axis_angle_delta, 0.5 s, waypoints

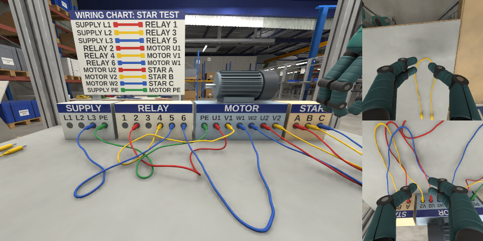R 441 -311 148, 23 0 -97, 1 100 0, 22, tips 0 -20 146, 12 19 147, -12 19 147. L 242 509 63, -1 0 -100, 14 99 0, 22, tips 0 20 145, 12 -19 147, -12 -19 147. Base. Head 0 15. Camera 199 0 184, 97 0 -26, 0 -100 0

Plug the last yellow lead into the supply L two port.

right position: 0.0 0.0 0.0; rotation: -0.11 0.96 0.25 0.9; gripper: 2.2; thumb: 0.0 -0.1 0.0; index: 0.0 0.0 0.0; middle: 0.0 0.0 0.0
left position: 8.0 -0.7 3.1; rotation: -0.57 -0.82 0.05 0.5; gripper: 2.3; thumb: 0.0 0.0 0.0; index: 0.0 0.1 0.0; middle: 0.0 0.0 0.0
base: 0.0 -0.1 0.0
head: 0.4 -0.3
